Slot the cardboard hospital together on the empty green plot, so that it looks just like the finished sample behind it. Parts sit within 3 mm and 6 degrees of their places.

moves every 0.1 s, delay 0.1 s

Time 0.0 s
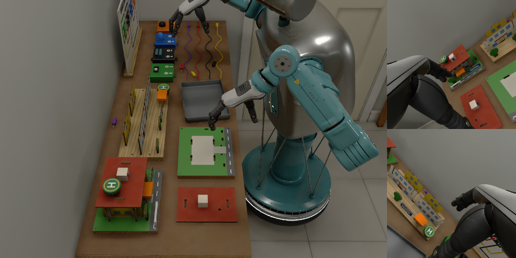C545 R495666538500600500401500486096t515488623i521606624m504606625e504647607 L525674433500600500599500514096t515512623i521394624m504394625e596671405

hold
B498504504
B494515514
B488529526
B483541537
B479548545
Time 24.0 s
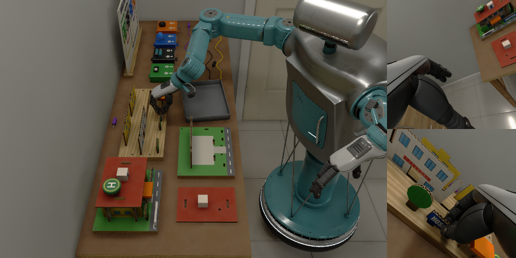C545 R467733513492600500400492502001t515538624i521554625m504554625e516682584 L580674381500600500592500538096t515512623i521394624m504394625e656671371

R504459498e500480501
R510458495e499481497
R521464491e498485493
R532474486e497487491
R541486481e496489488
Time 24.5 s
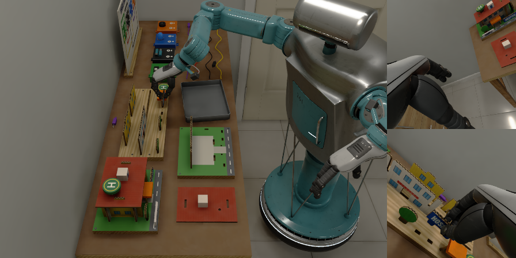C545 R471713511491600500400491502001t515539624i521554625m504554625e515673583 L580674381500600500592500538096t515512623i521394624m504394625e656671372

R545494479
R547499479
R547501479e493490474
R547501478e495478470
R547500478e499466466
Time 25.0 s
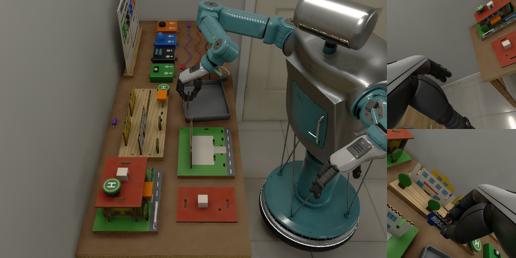C545 R495709501491600500400491501001t515539624i521554625m504554625e513668573 L580674381500600500592500538096t515512623i521394624m504394625e656671371

R546503479t501514495e503462463
R544508481e507464459
R537517483e507473460
R527527488e506486465
R517535493e500504473
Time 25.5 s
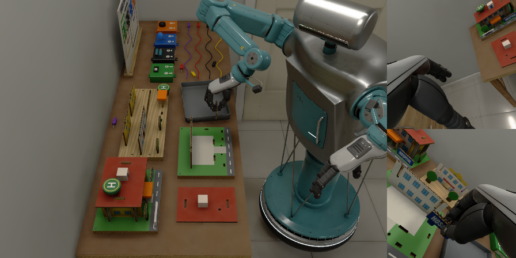C545 R519713490491600500400491502001t515538624i521554625m504554625e515651552 L580674381500600500592500538096t515512623i521394624m504394625e656671372

R508538497e496517480
R503534498e495521486
R500527499e496518491
R500517500e497511496
R500507501e499504499
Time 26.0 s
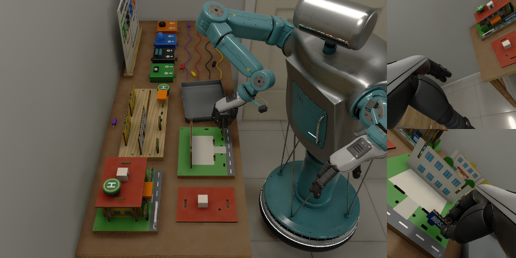C545 R524731488492600500400492502001t515538624i521554625m504554625e513657542 L580674381500600500592500538096t515512623i521394624m504394625e656671372

hold
R500500500
hold
R499501499500499499500
R499503499501497497500
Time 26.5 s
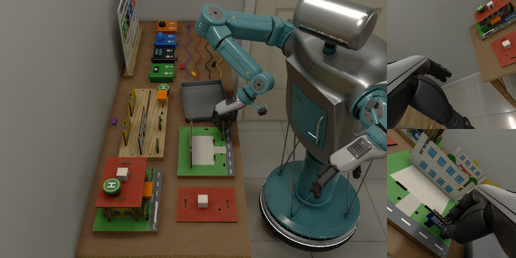C545 R524733488492600500400492501001t515538624i521554625m504554625e513659541 L580674381500600500592500538096t515512623i521394624m504394625e656671372

R499504500502496497500
R500505500t500514495
R500506500
R500506500
R500506500
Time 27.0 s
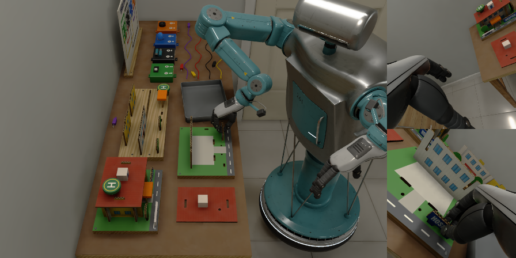C545 R523736488495600502400495497001t515538624i521554625m504554625e513660542 L580674381500600500592500538096t515512623i521394624m504394625e656671372

R500506500
R500505500
R500504500
hold
hold
hold
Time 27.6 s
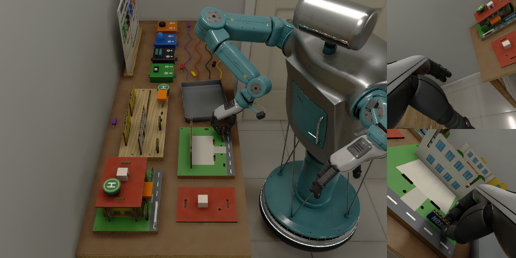C545 R523738488495600502400495497002t515538624i521555625m504554626e512662542 L580674381500600500592500538096t515512623i521394624m504394625e656671372

Rt500507498i500495498m500497499
R500501500t501500500i500500501m500499500
Rt500499500i500501500m500501500
Rt500499500i500502500m500502500
Rt500498499i500502499m500503499
R500500500t500498500i500503500m500503500
R500499500t500493500i500507500m500508500
R500490500
R500479500i500505500
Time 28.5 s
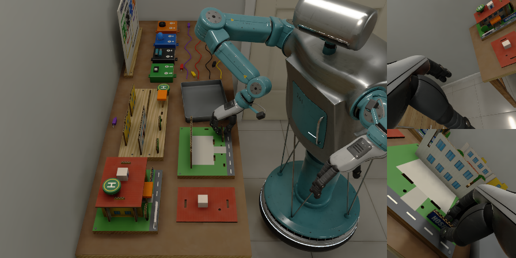C545 R523738488495600502400495497010t515534624i521559625m504559625e512662542 L580674381500600500592500538096t515512623i521394624m504394625e656671372

R496466499e505478511
R489457496e507471516
R476460491500501500500
R463470487
R453482484500501501500
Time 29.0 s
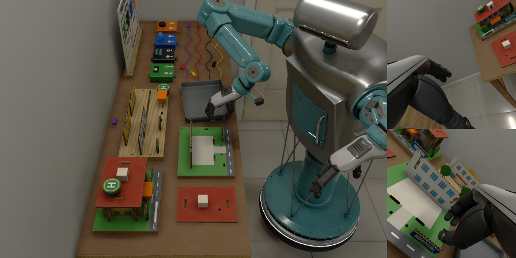C545 R518720486494600502400495498020t515529624i521564625m504564625e515651548 L580674381500600500592500538096t515512623i521394624m504394625e656671372

R448492482499501501500e499503501
R447497482499501501500e498506497
R447498482499501502500e498507491
R447498482e498508489
R448498482499501502500e498510485
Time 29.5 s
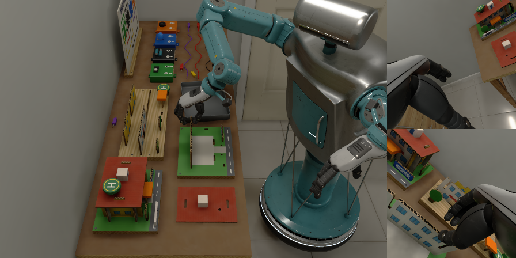C545 R491715477494600501400494500020t515529624i521564625m504564625e514653548 L580674381500600500592500538096t515512623i521394624m504394625e656671372

R450502482e498514481
R455508483499501502500e499515479
R469515488
R485520494
R495516498
